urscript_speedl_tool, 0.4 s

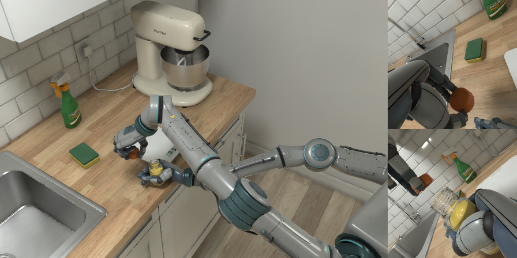R -167 900 783, -87 10 -48, -49 -9 87, 0, tips 19 51 113, 23 58 122, 5 42 116, -12 48 117, -26 69 108. L -194 804 797, 0 100 0, 100 0 -9, 27, tips 17 -22 122, 23 -67 123, 6 -59 122, -8 -28 63, -17 -31 55. Camera 945, 0 66 75, 100 0 0

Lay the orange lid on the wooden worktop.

speedl(in_tool([0.000, 0.000, 0.000, 0.00, 0.00, 0.00]), a=5) # right
rq_move(255) # right
set_thumb([0.000, 0.000, 0.000]) # right
set_index([0.000, 0.000, 0.000]) # right
set_middle([0.000, 0.000, 0.000]) # right
set_ring([0.000, 0.000, 0.000]) # right
set_little([0.000, 0.000, 0.000]) # right
speedl(in_tool([0.002, -0.087, 0.055, -0.01, 0.01, 1.20]), a=5) # left
rq_move(220) # left
set_thumb([0.002, 0.001, -0.001]) # left
set_index([0.001, -0.006, -0.001]) # left
set_middle([0.000, 0.015, -0.006]) # left
set_ring([0.001, -0.002, 0.005]) # left
set_little([-0.001, 0.000, 0.009]) # left
